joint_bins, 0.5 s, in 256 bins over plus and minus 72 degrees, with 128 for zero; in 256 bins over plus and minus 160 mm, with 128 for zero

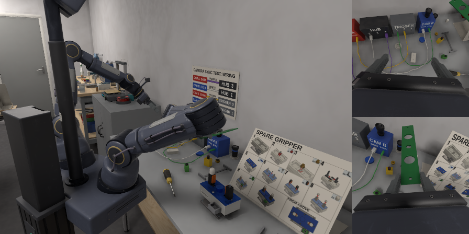R joints 77 42 93 137 60 -74 72, 445 -321 1086, 72 -34 -60, -16 -93 33, 48. L joints -35 20 -23 107 25 23 129, 528 55 1149, 53 -45 -72, -64 -77 0, 110. Torso joints 591. Base. Camera -445 -787 1497, 78 55 -30, 58 -81 0

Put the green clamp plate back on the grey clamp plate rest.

119 160 94 142 81 108 175 88 128 128 128 128 128 128 128 255 128 128 128 128
